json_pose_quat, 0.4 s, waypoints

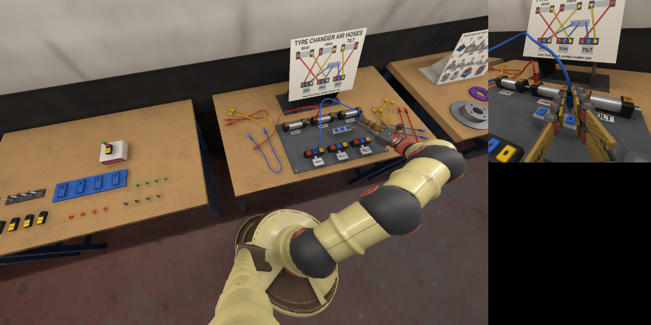R 735 -337 122, 69 69 -22, 71 -70 3, 12. Base. Camera 39 194 864, 41 8 -91, 18 -98 0
{"arm": {"position": [0.735, -0.337, 0.122], "rotation": [0.230, -0.717, -0.308, -0.582], "gripper": 0.012}, "base": [0.000, 0.000, 0.000]}

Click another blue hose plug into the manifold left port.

{"arm": {"position": [0.738, -0.334, 0.110], "rotation": [0.236, -0.718, -0.299, -0.583], "gripper": 0.000}}
